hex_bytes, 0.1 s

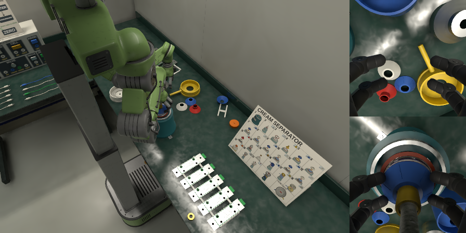R -105 963 862, 0 100 1, -96 0 27, 56, tips 19 -36 136, 18 37 137, -18 36 137, -18 -37 136. L -62 988 1100, 0 100 0, 10 0 99, 57, tips 18 36 137, 18 -37 137, -18 -37 137, -18 37 137. Base. Camera 1919, -2 77 64, 100 2 0

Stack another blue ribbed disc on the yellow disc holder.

8008008008008008008C88007E680E80081A80D80081A80D8007E680D8008008008008008008BE800800800800800800800800800800800800800800800
